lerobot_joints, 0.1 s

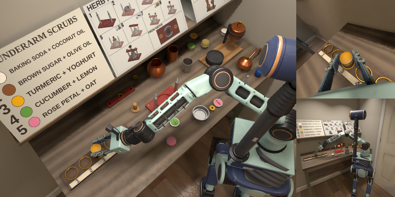R joints -79 58 54 80 -103 35 -107, -226 756 79, -18 74 -64, 97 24 0, 46. Torso joints 254. Base. Camera -572 421 1174, 51 14 -85, 26 -97 0
{"j1.pos": -79.3, "j2.pos": 58.5, "j3.pos": 54.2, "j4.pos": 80.4, "j5.pos": -102.7, "j6.pos": 34.6, "j7.pos": -106.6, "grip.pos": 33, "t1.pos": 254.2, "forward.pos": 0.0, "left.pos": 0.0, "turn_left.pos": 0.0}

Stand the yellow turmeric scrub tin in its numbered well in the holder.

{"j1.pos": -79.5, "j2.pos": 58.9, "j3.pos": 53.6, "j4.pos": 80.8, "j5.pos": -104.1, "j6.pos": 34.2, "j7.pos": -105.1, "grip.pos": 29, "t1.pos": 254.2, "forward.pos": 0.0, "left.pos": 0.0, "turn_left.pos": 0.0}
